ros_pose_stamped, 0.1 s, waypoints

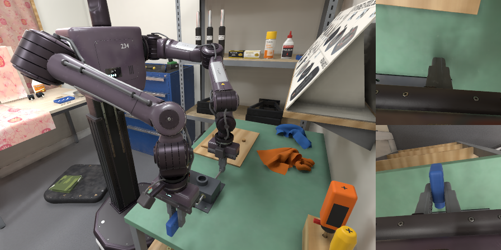R 607 -175 89, 0 -1 -100, -98 -19 0, 17. L 548 136 33, 0 0 -100, 98 18 0, 0. Camera 873 -403 534, -61 66 -44, 74 67 -4
right_pose: {position: {x: 0.6075, y: -0.1754, z: 0.0892}, orientation: {x: 0.770, y: -0.638, z: 0.001, w: 0.003}}
right_gripper: {position: 0.0173}
left_pose: {position: {x: 0.5477, y: 0.1362, z: 0.0335}, orientation: {x: -0.639, y: -0.769, z: 0.002, w: 0.000}}
left_gripper: {position: 0.0000}

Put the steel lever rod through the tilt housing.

right_pose: {position: {x: 0.6068, y: -0.1752, z: 0.0372}, orientation: {x: 0.770, y: -0.638, z: 0.002, w: 0.002}}
right_gripper: {position: 0.0000}
left_pose: {position: {x: 0.5583, y: 0.0795, z: 0.0344}, orientation: {x: -0.638, y: -0.770, z: 0.004, w: 0.004}}
